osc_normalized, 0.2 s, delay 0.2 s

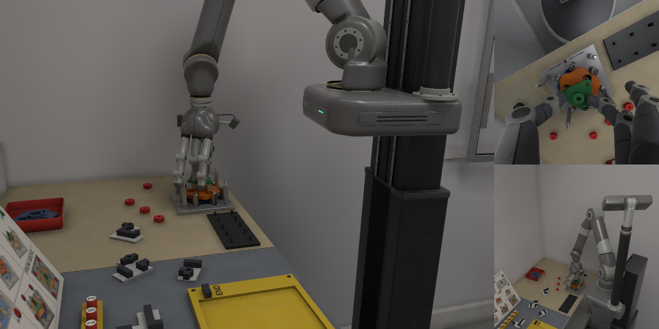R 415 -150 92, 0 0 -100, 38 93 0, 37, tips 0 -31 176, 30 94 176, 0 29 178, -30 100 175. Base. Camera 500 1081 467, -16 -95 -28, -99 16 2

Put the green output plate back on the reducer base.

[0.001, 0.001, -0.036, 0.000, 0.000, 0.000, 0.71, 0.000, 0.000, 0.000, 0.000, 0.000, 0.000, 0.000, 0.000, 0.000, 0.000, 0.000, 0.000, 0.000, 0.000, 0.000]
